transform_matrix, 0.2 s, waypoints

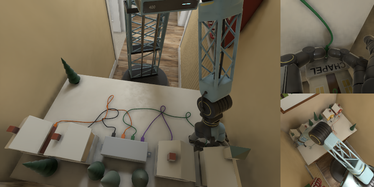R 878 30 24, 37 13 -92, 34 90 27, 4, tips 0 -15 158, 30 93 176, 0 11 161, -30 95 177. Base. Camera 923 -321 676, -52 15 -84, 24 97 2
matrix: -0.862 0.343 0.373 0.878 0.416 0.899 0.135 0.030 -0.289 0.271 -0.918 0.024; gripper: 0.004; thumb: 0.000 -0.015 0.158; index: 0.030 0.093 0.176; middle: 0.000 0.011 0.161; ring: -0.030 0.095 0.177
base: 0.000 0.000 0.000

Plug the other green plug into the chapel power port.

matrix: -0.862 0.343 0.373 0.880 0.416 0.899 0.135 0.029 -0.290 0.272 -0.918 0.024; gripper: 0.000; thumb: 0.000 -0.010 0.154; middle: 0.000 0.002 0.155
